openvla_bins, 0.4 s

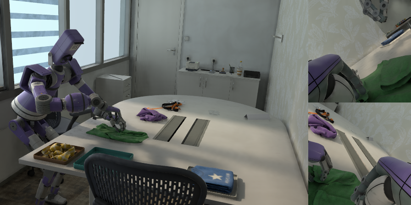R -251 126 2008, 15 91 38, 83 -33 46, 0, tips 14 48 122, 23 50 125, 4 51 125, -12 51 122. L -234 192 2165, 47 88 -4, -76 42 50, 15, tips 15 -30 125, 21 -60 126, 4 -60 126, -12 -62 122. Base. Camera 782, 6 -96 -26

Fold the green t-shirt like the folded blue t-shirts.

128 128 128 128 128 128 0 128 130 128 128 128 128 128 128 128 128 128 128 129 129 128 128 128 128 0 128 123 128 128 135 128 128 134 128 128 134 128 128 128 128
